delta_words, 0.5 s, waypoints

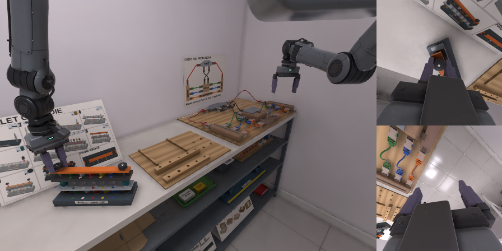R 501 232 962, 0 100 0, 100 0 -8, 94. L -441 355 501, 0 100 0, 55 0 84, 29. Base. Camera 490, -1 40 92, 100 2 0

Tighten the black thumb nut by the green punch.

L up 1 cw 39 close 4 B500500500
